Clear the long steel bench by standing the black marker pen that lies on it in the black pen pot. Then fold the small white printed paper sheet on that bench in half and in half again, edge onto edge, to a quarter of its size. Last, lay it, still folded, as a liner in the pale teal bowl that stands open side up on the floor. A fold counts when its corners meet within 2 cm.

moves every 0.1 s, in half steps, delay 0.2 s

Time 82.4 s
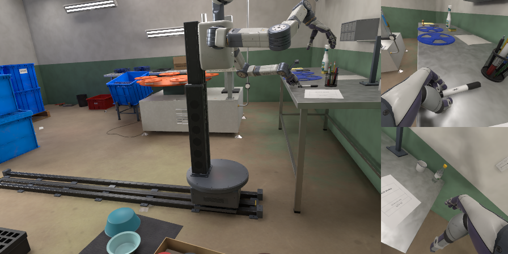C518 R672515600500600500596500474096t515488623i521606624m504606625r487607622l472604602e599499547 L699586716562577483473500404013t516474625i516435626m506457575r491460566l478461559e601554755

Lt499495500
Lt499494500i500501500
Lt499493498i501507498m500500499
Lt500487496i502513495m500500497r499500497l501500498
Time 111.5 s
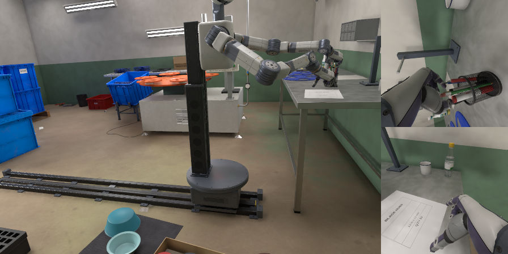C518 R691570614521585547591501458072t515488623i515605624m506544574r490540567l479539560e589539555 L753551708520565574404500526018t515477625i515430625m506457574r490460564l478460558e646513714

L498484494
L497470488
L493450476
L490434463
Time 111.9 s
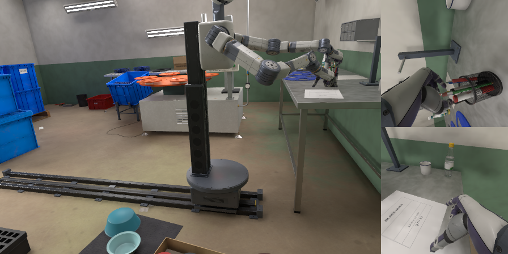C518 R691570614521585547591501458072t515488623i515605624m506544574r490540567l479539560e589539555 L753550707520565574404500526018t515477625i515430625m506457574r490460566l479461560e646513715

L485424449
L477424441
L463442448494502498500
L446468467486504495500e493508558
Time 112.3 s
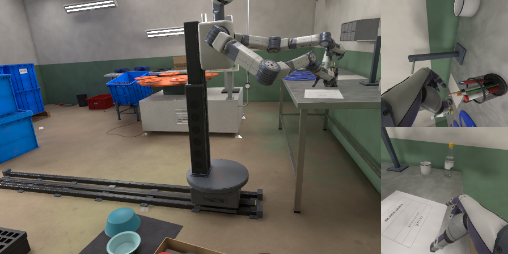C518 R691570614521585547591501458072t515488623i515605624m506544574r490540567l479539560e589539555 L751538701520565574404500526018t515477625i515430625m506457574r490460566l479461560e647509713

R502502502 L424504498476506493500e479534607
R502504504 L407532521468508492500
R502516506 L396552535464508490500
R502530508 L390556538464508490500
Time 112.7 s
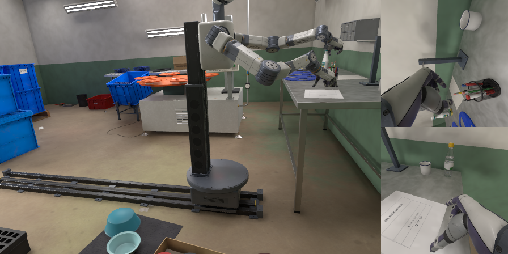C518 R691570614521585548591501458072t515488623i515605624m506544574r490540567l479539560e589539556 L741531693525570567404506529018t515477625i515430625m506457574r490460566l479461560e646510723

R503548512e501512514 L390556536464508490500
R505560516 L390556536464508490500
R505562516 L390558538462510490500e404514621
R503554512 L392558539462510490500e398494617
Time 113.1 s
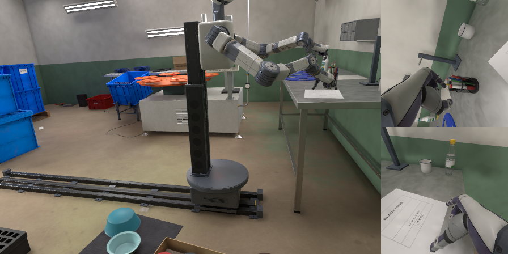C518 R692575616521585548591501458072t515488623i515605624m506544574r490540567l479539560e589540557 L721541699534581548407520532018t515477625i515430625m506457574r490460566l479461560e633521749

R502540504500500500500 L392558539462510490500
R500530502 L390558536463510488500
R496516500500498500500 L392558535465510488500
R490512501 L392558535464510490500
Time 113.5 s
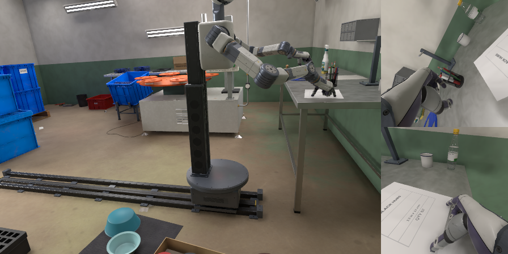C518 R693586618521585548591501459072t515488623i515605624m506544574r490540567l479539560e589544561 L700552705543587525412535531018t515477625i515430625m506457574r490460566l479461560e613521772

R478510505500494502500 L396560535464510490500
R462510508500492502500 L400558533465510488500
R447510509500488502500t497499499 L413556522469508484500
R439510513500488502500 L429550510473506479500
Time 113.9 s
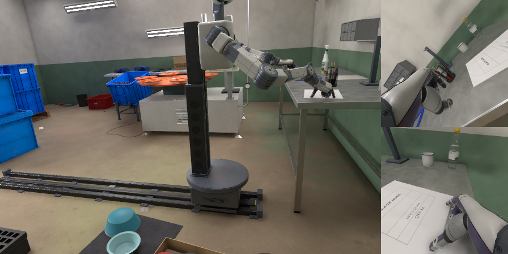C518 R691587619520585548592500460072t517489623i516607623m506544574r490540567l479539560e588545561 L680563711551586501417549527018t515477625i515430625m506457574r490460566l479461560e594510786

R439510513500486502500 L454544498479504471500
R443510513500486502500t496498500i498497501 L471542488484504463500
R451510510500488502500e475500475 L481540483488502459500e491588482
R464510508500492502500t495499500e483498481 L483538479488500457500
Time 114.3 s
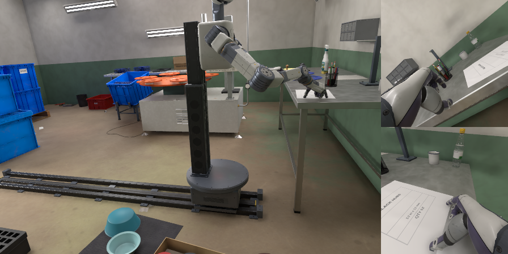C518 R680587621517585550595500468072t517488623i516607623m506544574r490540567l479539560e582547556 L666572713563576484426565520018t515477625i515430625m506457574r490460566l479461560e589506789

R478510505i499496501 L485536479488500459500
R488510503 L485540479488500459500
Ri499496501 L487538479490498459500
L487536477490496459500
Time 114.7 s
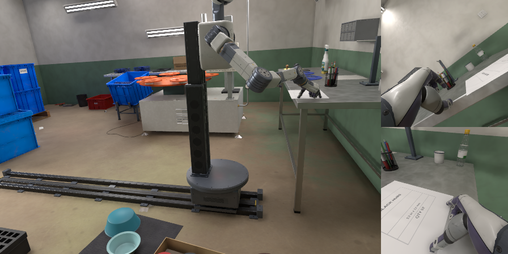C518 R673587623514585551596500473073t516487623i515607623m506544574r490540567l479539560e578546552 L662579710581555478447584514018t515477625i515430625m506457574r490460566l479461560e586523785

L487532475492492462500
Rt496501500i498495501 L487530471492488462500
L490524469494486464500
Rt496502500i498494502 L490524469494484464500
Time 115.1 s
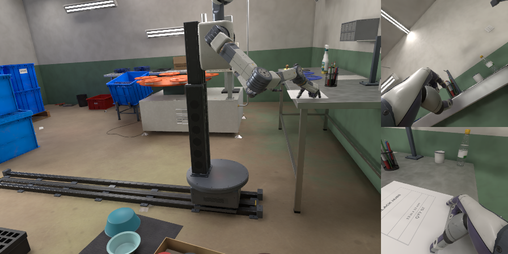C518 R673587623514585551596500473074t515487623i515607623m506544574r490540567l479539560e578546552 L660585705593529477472596507018t515477625i515430625m506457574r490460566l479461560e583542776

Ri499493502 L493518474494486470500
R498510498t497502500i499491502 L495514480495490480500
Rt496502500i499491502 L499508488499494488500
Rt497502500i499491502
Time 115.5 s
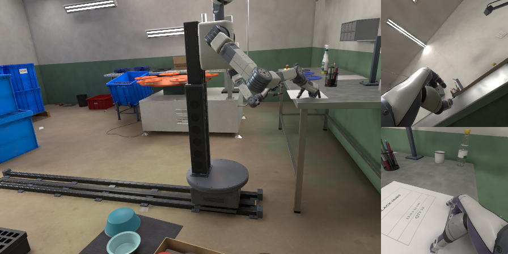C518 R673587623514585551596500473073t514487623i515606624m506544574r490540567l479539560e578546552 L658588700599505486495600501018t515477625i515430625m506457574r490460566l479461560e581557762

Ri499491502
Ri499490502
Ri499490503
Rt499503501i499490503
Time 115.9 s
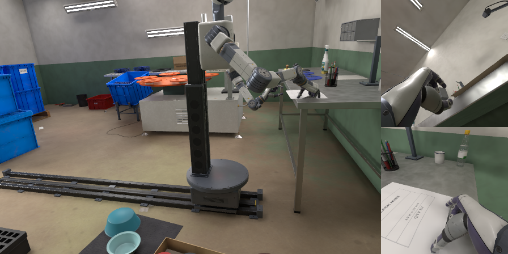C518 R673587623514585551596500473071t513487622i516602624m506544574r490540567l479539560e578546552 L657589699599500488500600500018t515477625i515430625m506457574r490460566l479461560e581560758

hold
Ri498492501
Ri498494500
Ri498497500
